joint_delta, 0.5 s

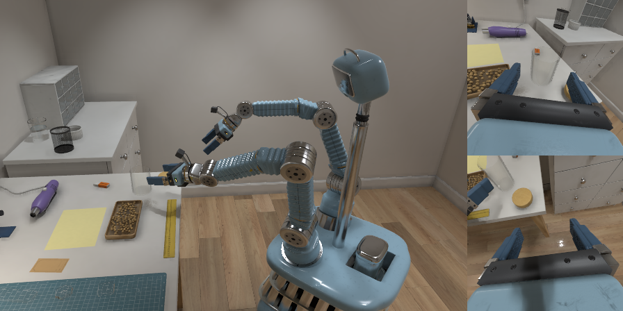R joints -66 33 -33 78 12 41 164, 535 180 118, 50 51 -70, 72 -69 1, 94. L joints 9 -11 -10 123 2 -14 157, 530 448 95, 93 27 -24, 28 -96 0, 94. Torso joints 252. Camera -384 1166 738, 55 -70 -44, -78 -62 2

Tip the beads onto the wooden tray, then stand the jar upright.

R500500500500500499500500 L543444550513552545454500
